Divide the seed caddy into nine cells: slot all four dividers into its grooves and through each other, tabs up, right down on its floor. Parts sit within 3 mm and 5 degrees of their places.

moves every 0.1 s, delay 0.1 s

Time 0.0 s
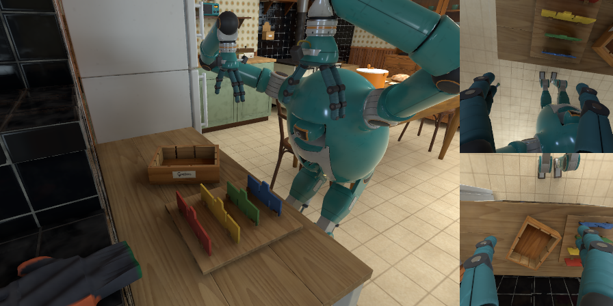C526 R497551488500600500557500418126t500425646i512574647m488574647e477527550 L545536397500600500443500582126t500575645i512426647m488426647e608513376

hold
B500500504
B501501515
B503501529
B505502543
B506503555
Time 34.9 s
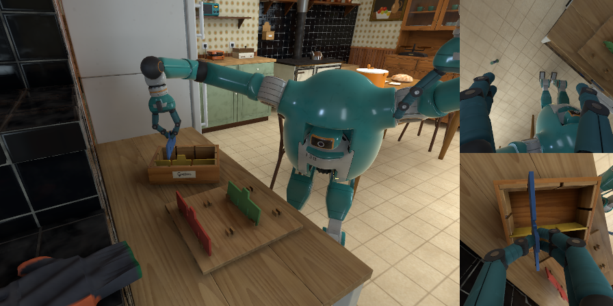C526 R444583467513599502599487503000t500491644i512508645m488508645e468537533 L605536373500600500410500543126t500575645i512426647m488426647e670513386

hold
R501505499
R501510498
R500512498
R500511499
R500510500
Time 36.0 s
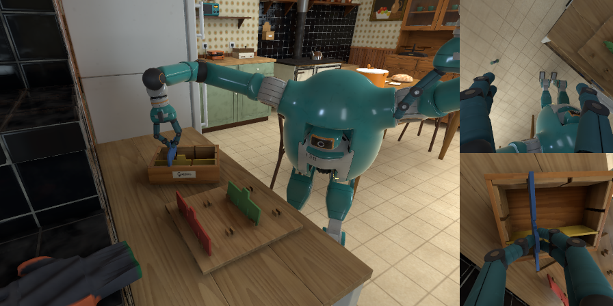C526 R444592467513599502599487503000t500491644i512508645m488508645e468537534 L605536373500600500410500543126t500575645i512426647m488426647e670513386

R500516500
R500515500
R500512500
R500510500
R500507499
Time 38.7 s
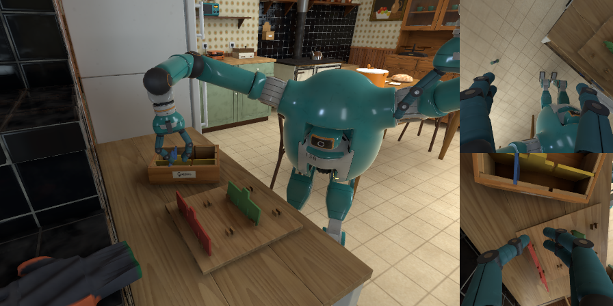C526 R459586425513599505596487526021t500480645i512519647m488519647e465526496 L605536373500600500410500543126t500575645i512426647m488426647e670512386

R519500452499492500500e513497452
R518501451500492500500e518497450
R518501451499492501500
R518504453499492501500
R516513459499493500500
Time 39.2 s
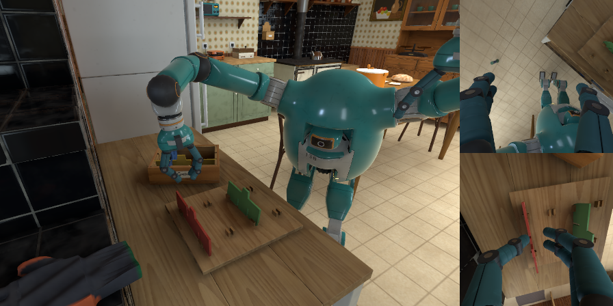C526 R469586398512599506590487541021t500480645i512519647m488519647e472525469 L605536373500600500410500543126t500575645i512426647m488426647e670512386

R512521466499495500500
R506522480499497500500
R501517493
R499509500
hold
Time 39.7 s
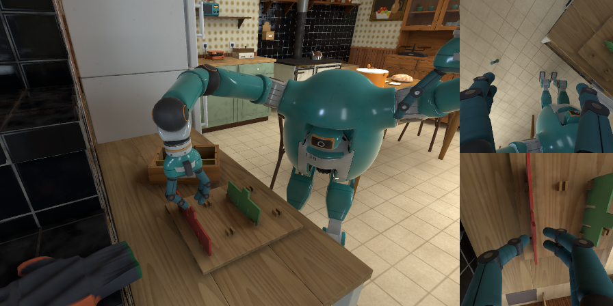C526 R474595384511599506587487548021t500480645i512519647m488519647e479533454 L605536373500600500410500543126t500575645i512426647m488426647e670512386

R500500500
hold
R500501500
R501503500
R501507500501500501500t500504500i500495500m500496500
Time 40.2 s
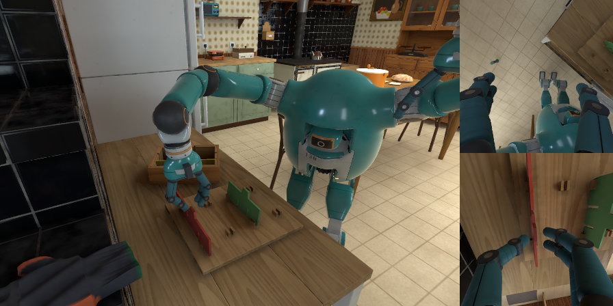C526 R474596384511599506587487548021t500480645i512519647m488519647e479533454 L605536373500600500410500543126t500575645i512426647m488426647e670512386

R500512500i500494500m500495500
R500515500t500505500i500494500m500495500e500504499
R500513500t500504500i500494500m500495500e500502501
R500509500t500504500m500495500
R500505500t500503499i500496499m500497499
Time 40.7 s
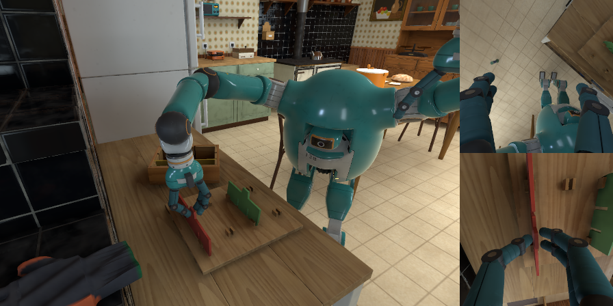C526 R474602384510599507587488548009t500486645i512512647m488513647e479535453 L605536373500600500410500543126t500575645i512426647m488426647e670513386

Rt500510496i500491496m500492497
Rt500501499i500498499m500498499
Rt500507497i500493497m500494498
Rt500515493i500487494m500488495
Rt500524486i500480490m500482491
Rt500523487
R500496500m500482491
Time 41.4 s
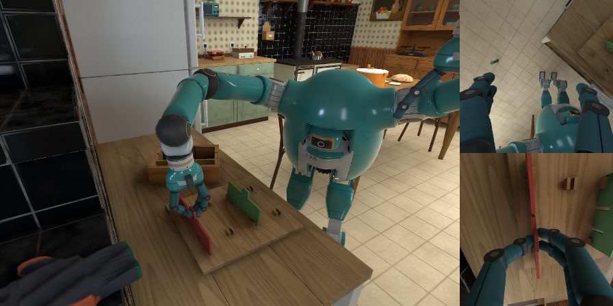C526 R474603384510599507587488548000t500490644i512508646m488508645e479535453 L605536373500600500410500543126t500575645i512426647m488426647e670513386

R500489500
R500478499
R500467499
R501459499e507483501
R501456499e509482499
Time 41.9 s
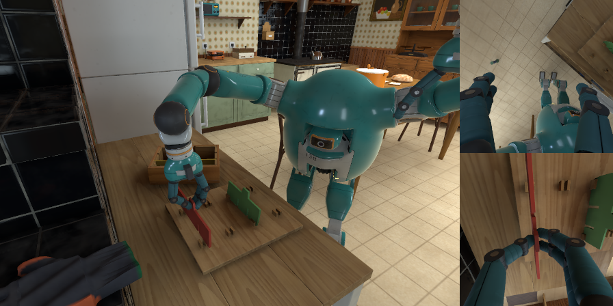C526 R474594384511599507587488548000t500491644i512507646m488508645e480532453 L605536373500600500410500543126t500575645i512426647m488426647e670513386

R501462499500499500500e509485497
R501474499e507491498
R500486499e506494498
R500495500e503496499
Re501498500
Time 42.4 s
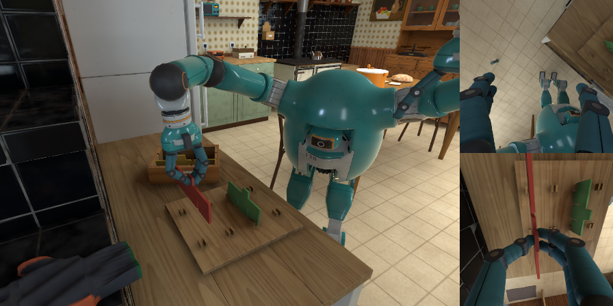C526 R474577383511599506586488549000t500491644i512507646m488508645e484525452 L605536373500600500410500543126t500575645i512426647m488426647e670513386

hold
hold
R498499507500502500500
R496499517500505500500
R493500529500514500500
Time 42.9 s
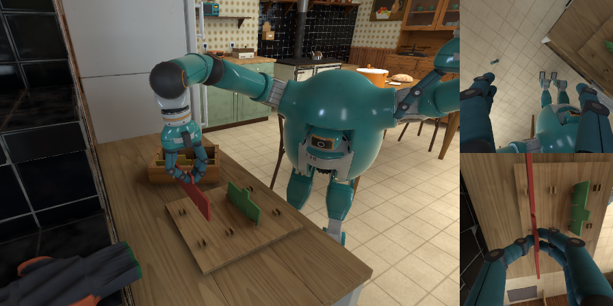C526 R474577385511599506587488547000t500491644i512507646m488508645e483524454 L605536373500600500410500543126t500575645i512426647m488426647e670513386

R491501538500523500500
R489500543500528500500
R489500544501530500500
R490499544501530500500
R491499544500530500500e487498550
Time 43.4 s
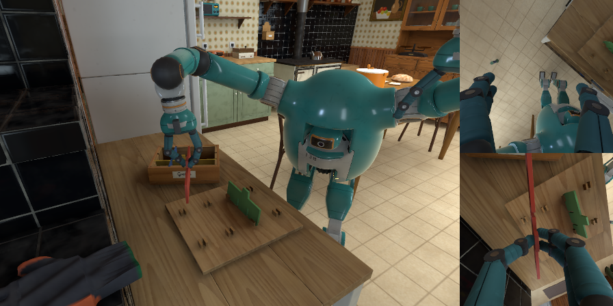C526 R469577407512599501599488503000t500491644i512507646m488508645e471521477 L605536373500600500410500543126t500575645i512426647m488426647e670513386

R492499543500530499500
R492500543501530499500
R490500543501530499500
R489500542501530500500
R488500543501530500500
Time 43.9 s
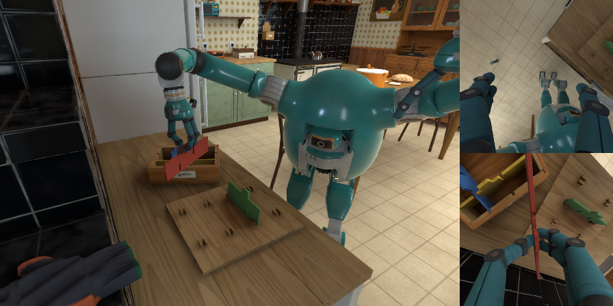C526 R464577430511599494585488449000t500491644i512507646m488508645e465524505 L605536373500600500410500543126t500575645i512426647m488426647e670513386

R488500543501530500500
R488500542500530499500
R489501541500530499500
R489501542501530500500
R490502543501530500500e512517537
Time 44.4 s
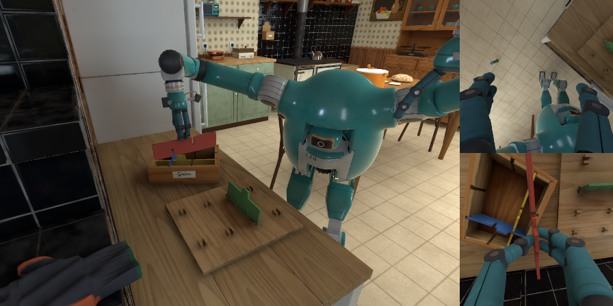C526 R458577453507599489544487411000t500491644i512507646m488508645e466535529 L605536373500600500410500543126t500575645i512426647m488426647e670513386

R491504543501529500500
R491507540501526500500
R494511529500516499500
R497512516500507499500
R499508506501502500500
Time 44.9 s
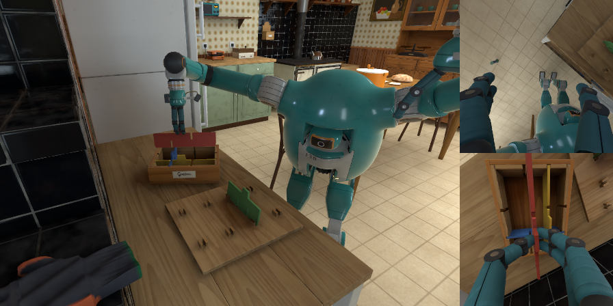C526 R453581473502599487503487401000t500491644i512507646m488508645e474544547 L605536374500600500410500543126t500575645i512426647m488426647e670513386

hold
hold
hold
R501505501
R502511502
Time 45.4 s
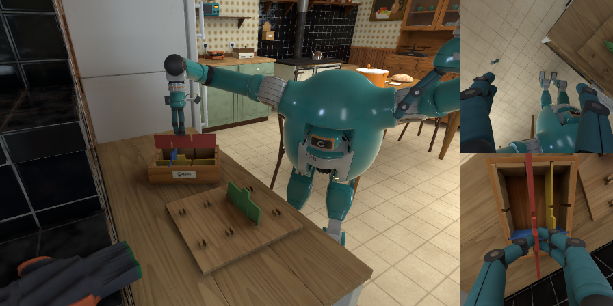C526 R453583473502599488502488401000t500491644i512507646m488508645e475544549 L605536373500600500410500543126t500575645i512426647m488426647e670513386

R501513501
R500511501
R500509501
R500509500e501506503
R500512500
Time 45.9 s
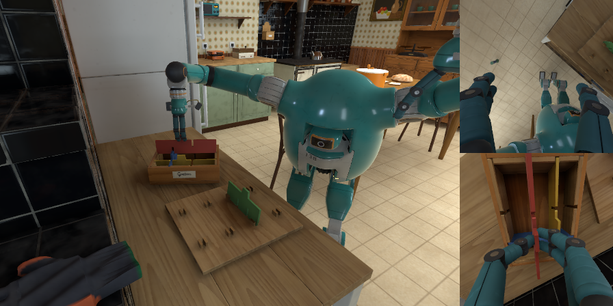C526 R454589474502599489502489401000t500491644i512507646m488508645e476545550 L605536373500600500410500543126t500575645i512426647m488426647e670513386

R500514500
R500516500
R500517499
R500517500
R500515501
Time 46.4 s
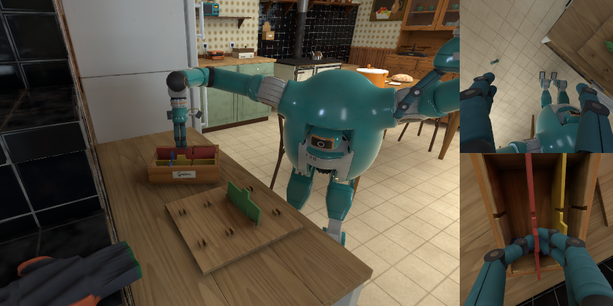C526 R454597474502599489502489401000t500491644i512507646m488508645e476546551 L605536373500600500410500543126t500575645i512426647m488426647e670513386

R501512501499500500500
R500509500
R500506500
R500504500
hold
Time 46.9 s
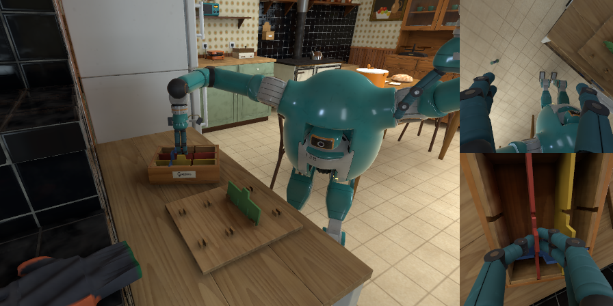C526 R454603474502599488502488401000t500491644i512507646m488508645e477546552 L605536373500600500410500543126t500575645i512426647m488426647e670513386

hold
Rt500511495i500490496m500490496
R500500500t500500501i500499500m500499500
R500498501t500499500i500501500m500501500
R500496501t500498500i500503500m500503500
R500491500t500497499i500503499m500503499e499503499
R501483499t500493500i500508500m500507500e498502497
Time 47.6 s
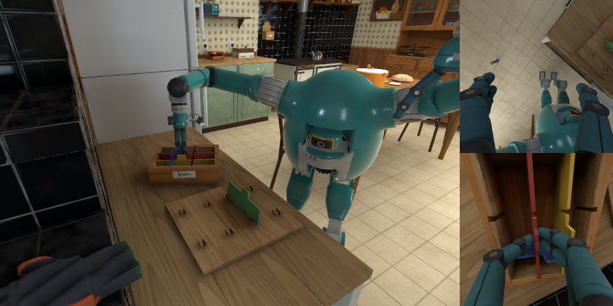C526 R454601474502599488502488401005t500488644i512510646m488511646e477546552 L605536373500600500410500543126t500575645i512426647m488426647e670513386

R503473496500501500500t500492500i500508500m500507500e496500494
R506466490500503500500t500495501m500506501
R513470476499508500500t500497501
R520480465498514500500m500502501
R523491457498517500500
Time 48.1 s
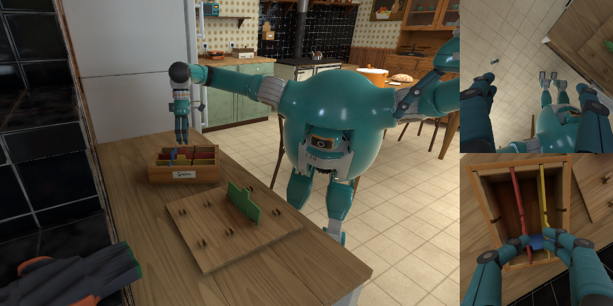C526 R458587467500599486493486401021t500480645i512518646m488518646e474544548 L605536373500600500410500543126t500575645i512426647m488426647e670513386

R525498454498518500500
R528500455498518501500
R531500458497519501500
R534500460497519501500
R535500461497519501500
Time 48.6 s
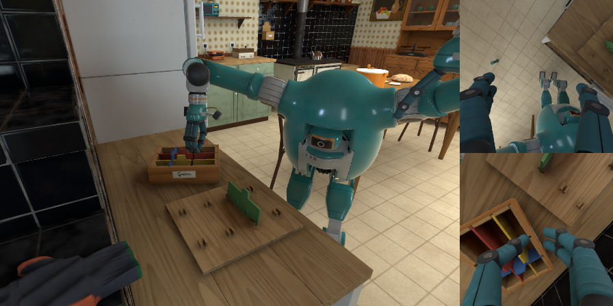C526 R473586443494598484461483410021t500480645i512519646m488519647e466534528 L605536373500600500410500543126t500575645i512426647m488426647e670513386

R536501462497518501500e497480451
R537500463498518501500
R538498464498519502500
R538499465498519502500
R538501466498518501500
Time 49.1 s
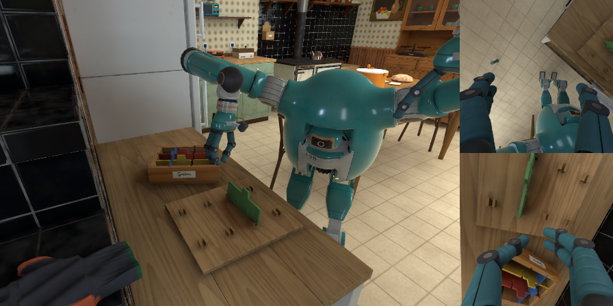C526 R493585422485598484433478429021t500480645i512519646m488519647e465523500 L605536373500600500410500543126t500575645i512426647m488426647e670512386

R537504467498518501500e520484445
R533512470498516502500
R527519475498513502500
R516522486499508501500
R505519496
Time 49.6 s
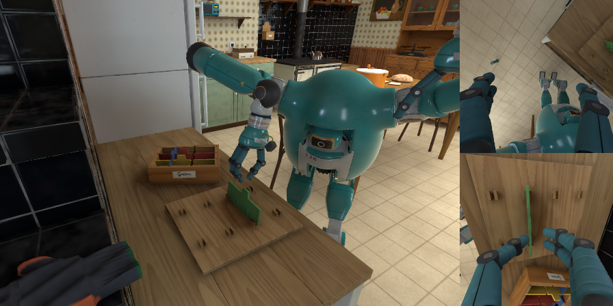C526 R510592406477597487417474451021t500480645i512519646m488519647e475517471 L605536373500600500410500543126t500575645i512426647m488426647e670513386

R500511500499501499500
hold
hold
hold
R500503499
R499507499t500503500i500497500m500496500
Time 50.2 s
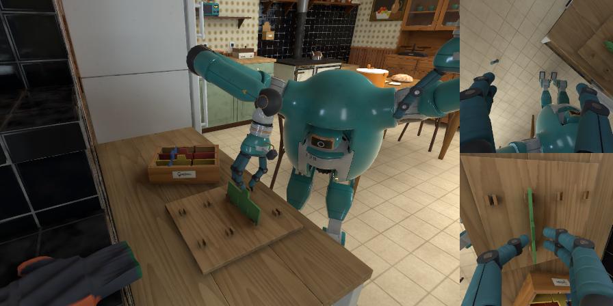C526 R510596406478597487416474453021t500480645i512519646m488519647e476519468 L605536373500600500410500543126t500575645i512426647m488426647e670513386

R499513498500500501500t500504500i500496500m500495500
R500517498m500495500
R500515498t500504501i500496501m500495500e502503494
R500510499t500504501i500496501m500495500
Rt500505500i500496500
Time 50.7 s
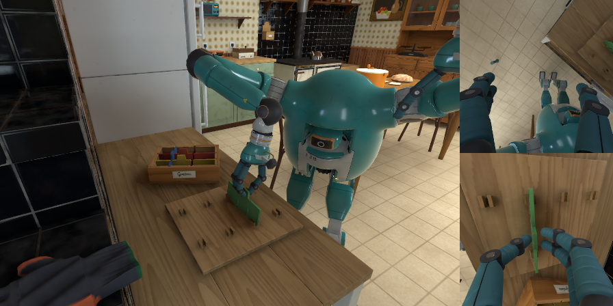C526 R510602405477596487416473453013t500484645i512515646m488514647e476522465 L605536373500600500410500543126t500575645i512426647m488426647e670513386

Rt500504499i500497499m500496499
R500500500t500509496i500493497m500492497
Rt500505500i500495500m500495500
R500499500t500499500i500499500m500501500
R500493500t500509496i500495498m500493497
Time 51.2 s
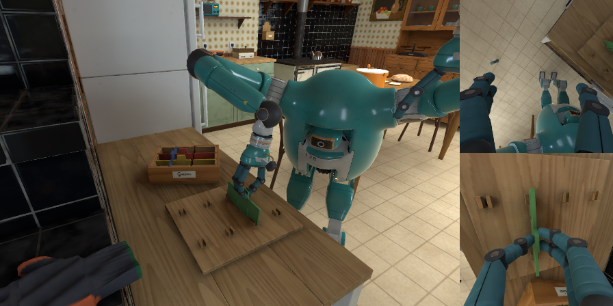C526 R510603405477596487416473453003t500489645i512509646m488509647e476522465 L605536373500600500410500543126t500575645i512426647m488426647e670513386

R500485500t500519489i500487493m500485492
R500473499t500526484i500482490m500480489
R500462498t500524486
R500457498m500480490
R500458499e505483509
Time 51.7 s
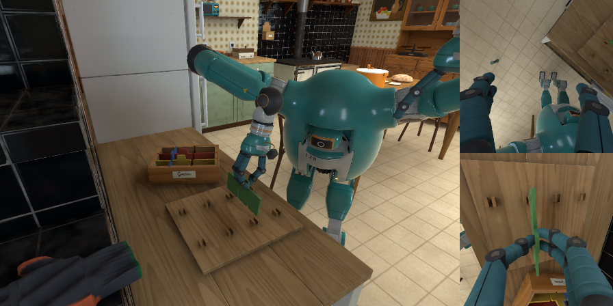C526 R510592405477596487416473453000t500491644i512508645m488508646e476518468 L605536373500600500410500543126t500575645i512426647m488426647e670513386

R500468500
R500480501
R500491500
R500497500
hold
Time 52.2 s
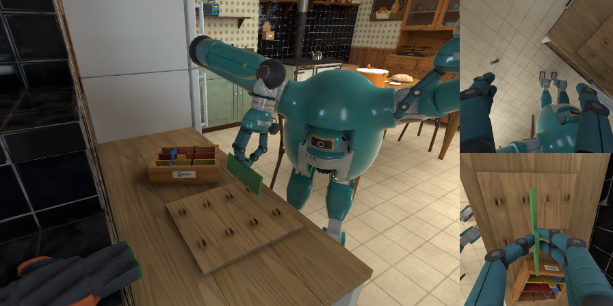C526 R510577405477596487416473453000t500491644i512508645m488508646e478513471 L605536373500600500410500543126t500575645i512426647m488426647e670513386

hold
R495500507
R488501515500501500500
R479501527501505499500
R471501538502508498500
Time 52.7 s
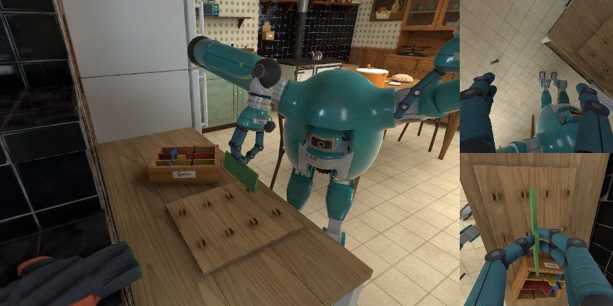C526 R507578409477596487415474454000t500491644i512508645m488508646e476513474 L605536373500600500410500543126t500575645i512426647m488426647e670513386

R466500543502510497500e481510549
R465500545502510497500e484512552
R466499545502510498500
R467498545502510498500
R468498544502511497500
